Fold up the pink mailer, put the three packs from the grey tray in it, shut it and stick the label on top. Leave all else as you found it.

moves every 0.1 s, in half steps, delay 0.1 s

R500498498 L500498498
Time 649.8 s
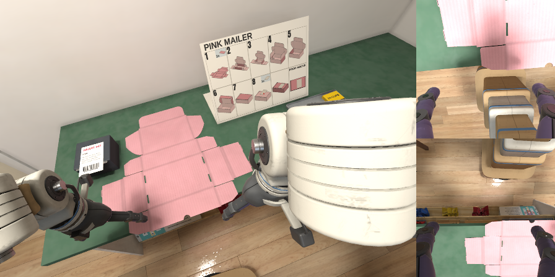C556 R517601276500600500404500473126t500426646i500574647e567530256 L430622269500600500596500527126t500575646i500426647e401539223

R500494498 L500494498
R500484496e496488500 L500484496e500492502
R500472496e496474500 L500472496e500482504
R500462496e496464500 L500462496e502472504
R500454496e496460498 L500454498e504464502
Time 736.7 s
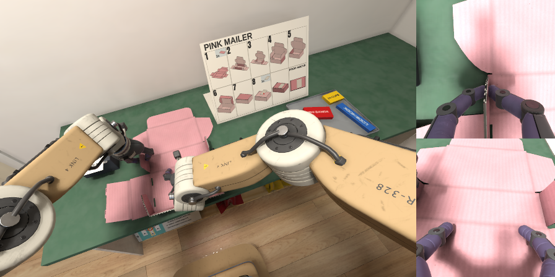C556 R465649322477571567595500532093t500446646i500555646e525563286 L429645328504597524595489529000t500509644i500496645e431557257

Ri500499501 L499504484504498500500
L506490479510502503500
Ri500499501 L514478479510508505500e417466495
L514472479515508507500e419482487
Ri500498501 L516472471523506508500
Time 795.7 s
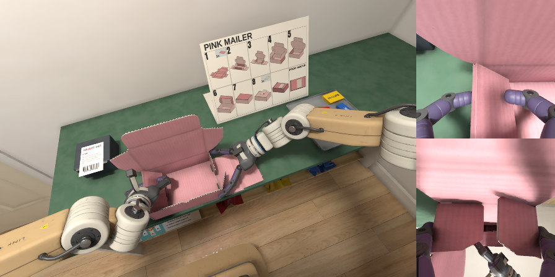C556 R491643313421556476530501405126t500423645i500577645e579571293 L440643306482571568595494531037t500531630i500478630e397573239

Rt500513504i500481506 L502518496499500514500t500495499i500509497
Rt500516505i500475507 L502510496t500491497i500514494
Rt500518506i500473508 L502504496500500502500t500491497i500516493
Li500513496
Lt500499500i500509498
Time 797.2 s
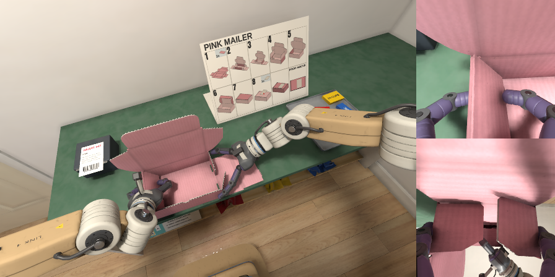C556 R491643312421556476530501405126t500423644i500576645e579571294 L439646306478569569596501529031t500528629i500480631e400573241

L492496501t500485493i500525485
Lt500487495i500524486
Lt500490497i500522488
Lt500490497i500522488
Lt500489495i500524485
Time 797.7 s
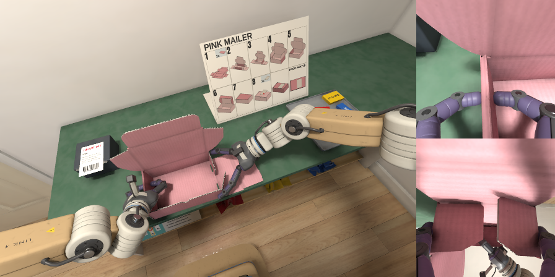C556 R491643312421557476529501404126t500422645i500576645e580571293 L437646306482567572596497527011t500517627i500489629e397568243

Li500523485
Lt500491495i500521486
Lt500494496i500519489
Lt500496497i500516491
Lt500497498i500514492
Lt500498499i500513494
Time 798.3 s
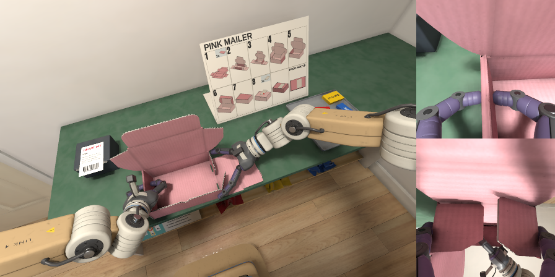C556 R491643313421557476529501404126t500422645i500576645e580571293 L437646306482567572596497527010t500516628i500489630e397568243

Lt500498499i500512494
Lt500499499i500511494
Li500510495
L506506499t500500499i500509495
L506516499
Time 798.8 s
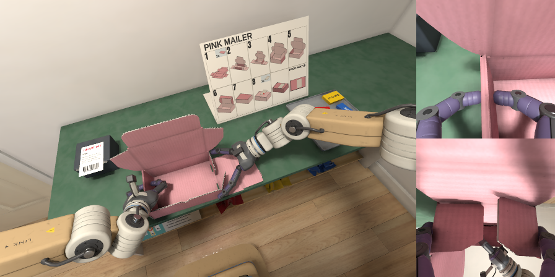C556 R491643313421557476529501404126t500422645i500576645e580571293 L437646306482567572596497527011t500517628i500489631e397568243

L508522499t500499500i500509496
L508520499t500497499i500512494
L508522497500500500500t500495498i500514492
L508526497500498502500i500515492
L508526499i500514493
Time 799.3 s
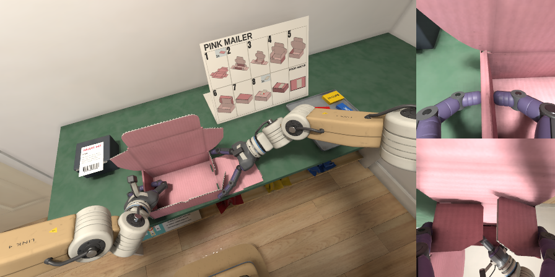C556 R491643312421557476529501404126t500422644i500576645e579571293 L437648306482568571596497528010t500516627i500489630e398569243

Lt500499500
Li500511495
Lt500501501i500510495
Lt500502501i500509496
Li500508497
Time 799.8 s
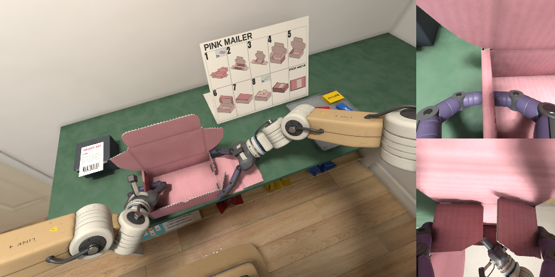C556 R491643312421557476529501404126t500422644i500576645e579571293 L437649306482570569596497528007t500514627i500490629e398570242

L510520499506498505500t500502501
L510524499507494507500i500508497
L510528499507492509500
L510530499507490511500
L512530501507490513500i500506497
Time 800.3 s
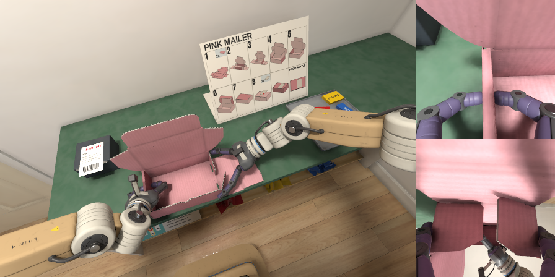C556 R491643312421557476529501404126t500422644i500576645e579571293 L436649306480570568596499530009t500517628i500491629e399571242

R500498500500500500500 L500498500500500500500t500497500i500508498
hold
Lt500496499
Lt500496499i500507497
hold
